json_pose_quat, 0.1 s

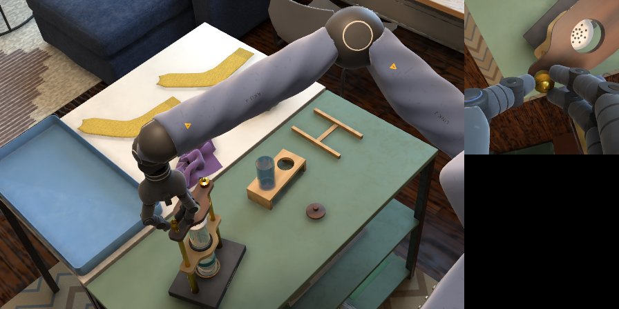R 680 331 358, 0 0 -100, -23 -97 0, 15, tips 0 -19 176, 15 18 178, -15 18 178. Camera -234 614 1576, 60 -31 -73, -56 -82 -11
{"arm": {"position": [0.680, 0.331, 0.358], "rotation": [0.000, -0.993, 0.118, -0.001], "gripper": 0.015, "thumb": [0.000, -0.019, 0.176], "index": [0.015, 0.018, 0.178], "middle": [-0.015, 0.018, 0.178]}}

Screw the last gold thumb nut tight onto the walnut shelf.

{"arm": {"position": [0.680, 0.331, 0.353], "rotation": [0.001, -0.993, 0.117, -0.001], "gripper": 0.000, "thumb": [0.000, -0.007, 0.171], "index": [0.015, 0.008, 0.175], "middle": [-0.015, 0.007, 0.174]}}
